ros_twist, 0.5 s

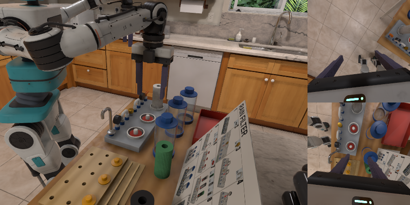R 522 -342 240, 1 2 -100, 89 -46 0, 73. L 460 252 295, 0 0 -100, 21 -98 0, 128. Base. Camera 422 -960 536, 16 87 -47, 99 -15 5

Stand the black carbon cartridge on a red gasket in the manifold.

right_twist: {linear: {x: -0.053, y: -0.219, z: -0.047}, angular: {x: 0.01, y: -0.01, z: -0.73}}
right_gripper: {position: 0.073}
left_twist: {linear: {x: 0.000, y: 0.000, z: 0.000}, angular: {x: 0.00, y: 0.00, z: 0.00}}
left_gripper: {position: 0.128}
cmd_vel: {linear: {x: 0.000, y: 0.000}, angular: {z: 0.000}}
